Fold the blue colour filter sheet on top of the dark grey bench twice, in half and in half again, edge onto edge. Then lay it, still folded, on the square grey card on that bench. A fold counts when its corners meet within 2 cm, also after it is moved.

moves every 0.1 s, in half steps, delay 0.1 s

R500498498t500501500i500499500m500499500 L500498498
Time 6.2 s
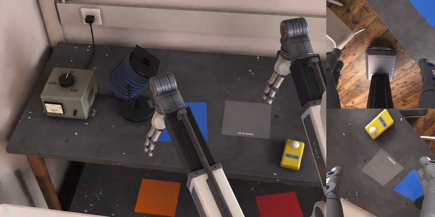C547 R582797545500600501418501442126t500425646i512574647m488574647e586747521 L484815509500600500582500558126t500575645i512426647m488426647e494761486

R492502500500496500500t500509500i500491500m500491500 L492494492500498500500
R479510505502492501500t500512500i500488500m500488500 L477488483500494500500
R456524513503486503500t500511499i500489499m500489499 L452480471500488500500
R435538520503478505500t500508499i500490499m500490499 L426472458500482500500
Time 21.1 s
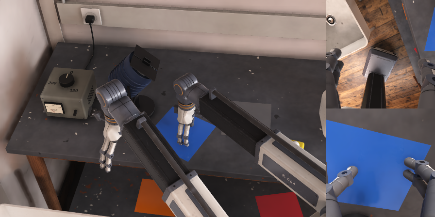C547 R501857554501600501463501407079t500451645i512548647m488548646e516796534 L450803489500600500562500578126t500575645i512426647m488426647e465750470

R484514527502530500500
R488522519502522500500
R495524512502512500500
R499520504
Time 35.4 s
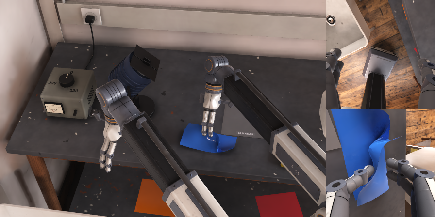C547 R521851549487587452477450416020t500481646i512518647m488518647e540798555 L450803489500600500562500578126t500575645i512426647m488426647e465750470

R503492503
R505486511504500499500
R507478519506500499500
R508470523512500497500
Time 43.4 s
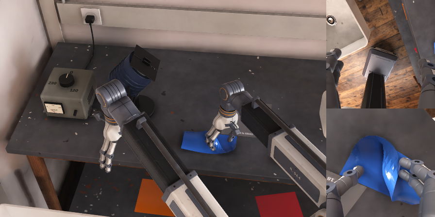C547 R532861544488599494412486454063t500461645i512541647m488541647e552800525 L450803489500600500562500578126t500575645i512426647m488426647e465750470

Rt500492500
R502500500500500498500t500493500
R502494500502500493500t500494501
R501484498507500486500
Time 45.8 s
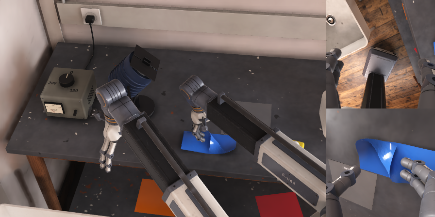C547 R523849543531595498405531505068t500457646i512542646m488542647e520792525 L450803489500600500562500578126t500575645i512426647m488426647e465750470

R483506496499528494500
R489504497500518498500
hold
R500500498500502500500
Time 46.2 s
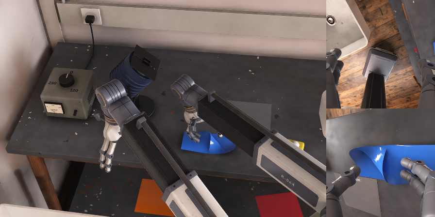C547 R519851542533594492409534522068t500457646i512542646m488542647e516794528 L450803489500600500562500578126t500575645i512426647m488426647e465750470

hold
hold
R505502497500500498500
R508506498499500496500
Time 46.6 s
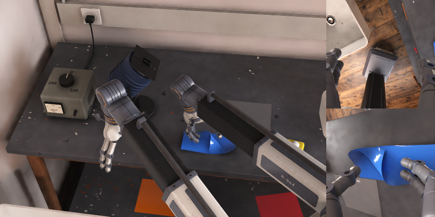C547 R519851542534594492409535522068t500457646i512542646m488542647e516794528 L450803489500600500562500578126t500575645i512426647m488426647e465750470

R512512497498500492500
R516516496498500490500
R517518496497500488500
R519516495497500488500
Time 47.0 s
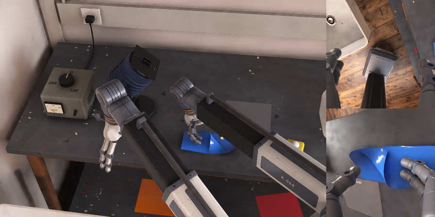C547 R522854542539592491411540521068t500457646i512542646m488542647e515799528 L450803489500600500562500578126t500575645i512426647m488426647e465750470

R523512494498500490500
R525504494498500492500
R529498493
R527496493500500498500
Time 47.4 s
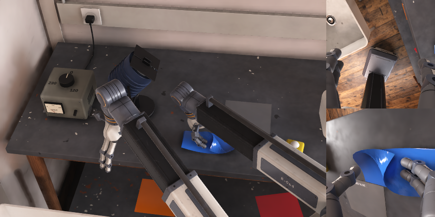C547 R527857541545589489414546521068t500457646i512542646m488542647e517802528 L450803489500600500562500578126t500575645i512426647m488426647e465750470

R523496494
R517496494
R509498496
hold
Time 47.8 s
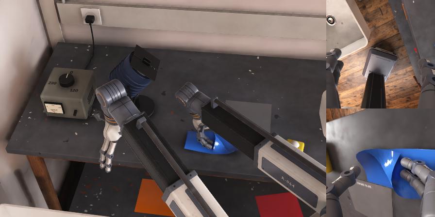C547 R531856540545588489414547521068t500457646i512542646m488542647e520801527 L450803489500600500562500578126t500575645i512426647m488426647e465750470

hold
hold
R506500501502490510500
R509502502505478521500
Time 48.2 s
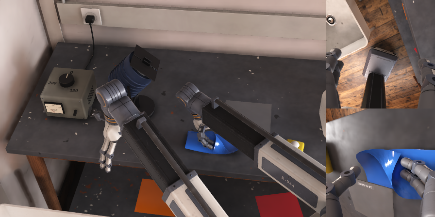C547 R531857541544589490413545519068t500457646i512542646m488542647e521801527 L450803489500600500562500578126t500575645i512426647m488426647e465750470

R511504503505472530500
R512506505504470534500
R511508510500468535500
R511508510500468535500
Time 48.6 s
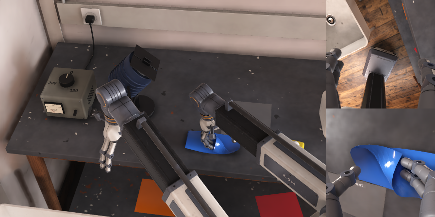C547 R533859542524597500403524500068t500457646i512542646m488542647e534799522 L450803489500600500562500578126t500575645i512426647m488426647e465750470

R509508510498470533500
R508510508497474532500
R505508505497484528500
R506506501497496521500
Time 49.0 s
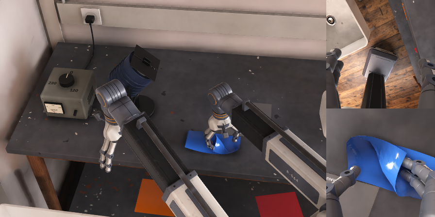C547 R533861544502600500402502482068t500457646i512542646m488542647e546799522 L450803489500600500562500578126t500575645i512426647m488426647e465750470

R506504501498500515500
R504502499499500511500
R504500499t500505500i500496500m500496500
R504500499t500512498i500491499m500491499
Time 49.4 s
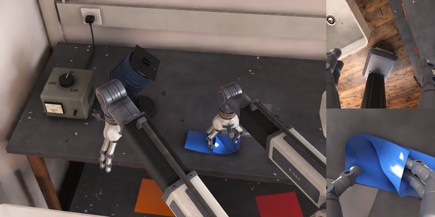C547 R534862544494600499402494482067t500457646i512541646m488542647e551800523 L450803489500600500562500578126t500575645i512426647m488426647e465750470

R506500501t500522496i500483498m500483498
R506500501499500502500t500526494i500480497m500480497
R506498499t500495502i500502501m500502501
R506498499t500489504i500507502m500506502
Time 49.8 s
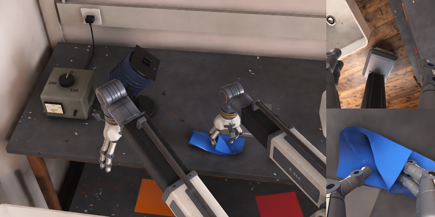C547 R535862545493600498402493482030t500478642i512525645m488525645e552800523 L450803489500600500562500578126t500575645i512426647m488426647e465750470

R508498498t500487503i500508502
R508498500500500502500t500496501i500500501m500500501
R508500500t500497501m500499500
R508500500t500497501
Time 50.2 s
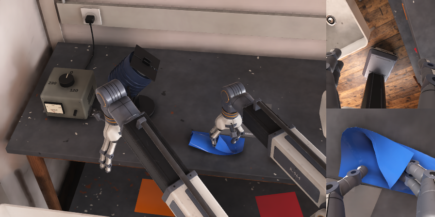C547 R536862545492600499402492482045t500470645i512532647m488532647e553800523 L450803489500600500562500578126t500575645i512426647m488426647e465750470

Ri500499500
Rt500496501
Rt500495501
hold
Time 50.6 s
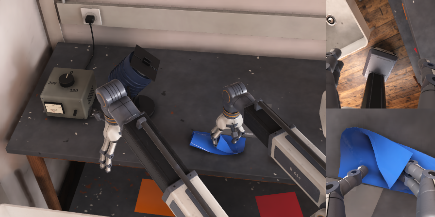C547 R536862545492600499402492482044t500470645i512531647m488531647e553800523 L450803489500600500562500578126t500575645i512426647m488426647e465750470

R504500499499500502500t500495501
R504498499499500511500t500495501
R506494501497502519500
R508492500495502530500t500495502
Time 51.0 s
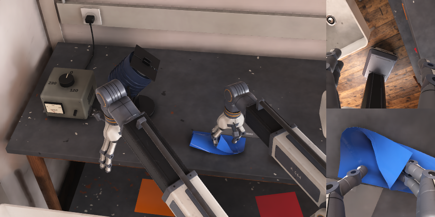C547 R537861545485599498403485482045t500468645i512531647m488531647e557800523 L450803489500600500562500578126t500575645i512426647m488426647e465750470

R510492500493500537500t500495501
R510492500491500539500
R508494500491500539500
R508494500493500539500
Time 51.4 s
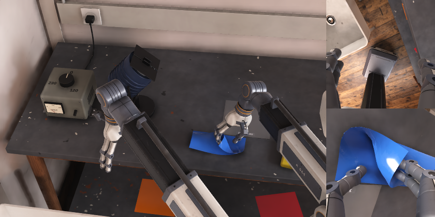C547 R538859545461592493410460484047t500466646i512531647m488531647e570802525 L450803489500600500562500578126t500575645i512426647m488426647e465750470

R510496500494500541500
R508496500493500537500t500498501
R506496501494500532500
R504498501497500519500t500498501
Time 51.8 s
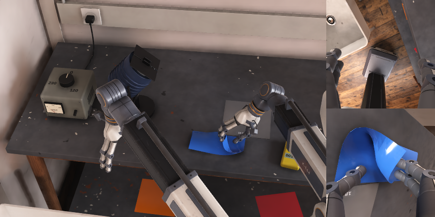C547 R539858545440579489422439486047t500467646i512531647m488531647e582807527 L450803489500600500562500578126t500575645i512426647m488426647e465750470

R502500500
Rt500499500
hold
hold
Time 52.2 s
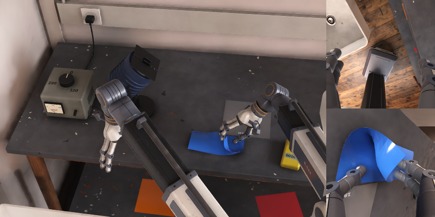C547 R540858545437577488424436486046t500468646i512531647m488531647e583808528 L450803489500600500562500578126t500575645i512426647m488426647e465750470

R499500496501492494500
R497502495503480487500
R496502493504472484500
R498502492505468486500t500499500i500498500m500499500
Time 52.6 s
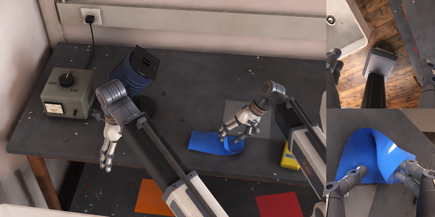C547 R539858545445582483422442476045t500468645i512531647m488531647e579806530 L450803489500600500562500578126t500575645i512426647m488426647e465750470

R501502494504466491500t500501500i500499500m500498500
R503500495501466498500t500502500i500497499m500496500
R505500497496472507500t500505499i500495499m500496499
R508498500491482515500t500512497i500490498m500491498
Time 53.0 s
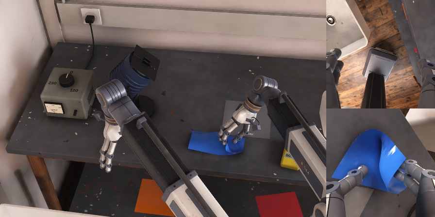C547 R540859544451583472428444459039t500471645i512528646m488528647e576806536 L450803489500600500562500578126t500575645i512426647m488426647e465750470

R509498502490490517500t500519494i500484496m500485496
R509498502490496517500t500518494i500484496m500485496
R509500502490500517500t500494503i500503502m500502502
R509500504489502515500t500490505i500506503m500506503
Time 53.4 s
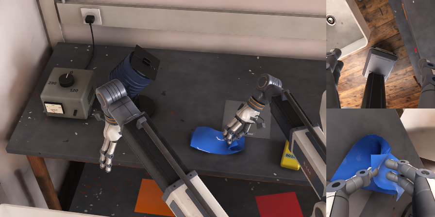C547 R541859544443574464438433460010t500487641i512514644m488515644e581811541 L450803489500600500562500578126t500575645i512426647m488426647e465750470

R507498504491500515500i500507503m500506503
R507498502493500512500
R504500501496500507500
R502498500
